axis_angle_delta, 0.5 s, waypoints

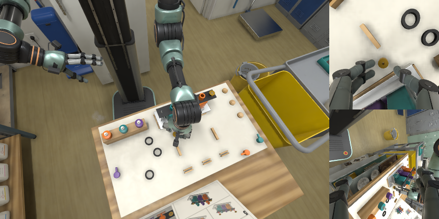R 188 -77 196, -3 76 -65, 1 65 76, 126, tips 0 -75 146, 12 74 147, -12 74 147. L 450 233 57, 0 -1 -100, -46 -89 1, 36, tips 0 28 145, 12 -26 147, -12 -26 146. Base. Camera 590 126 692, -37 11 -92, 17 98 5

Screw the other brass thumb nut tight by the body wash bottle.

right position: 0.0 0.0 0.0; thumb: 0.0 0.0 0.0; index: 0.0 0.0 0.0; middle: 0.0 0.0 0.0
left position: 0.3 0.0 -2.5; rotation: 0.99 -0.15 -0.06 0.7; thumb: 0.0 0.0 0.0; index: 0.0 0.0 0.0; middle: 0.0 -0.1 0.0
base: 0.0 0.0 0.0
